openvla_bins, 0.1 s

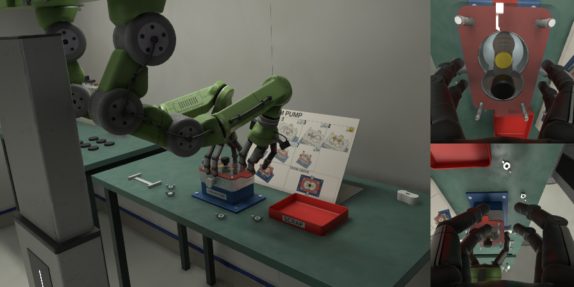R 121 65 1274, -19 83 53, -73 25 -64, 35, tips 18 -25 147, 18 26 147, -18 25 146, -18 -26 147. L 36 80 1458, 7 96 28, 73 -24 64, 114, tips 19 66 146, 18 -64 147, -18 -64 146, -18 69 147. Base. Camera 1465, -7 -96 -29

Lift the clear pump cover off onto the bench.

128 128 128 128 128 128 71 128 128 128 128 128 128 128 128 128 128 128 128 128 126 128 128 128 128 185 128 123 129 128 136 128 128 135 128 128 120 129 128 128 128
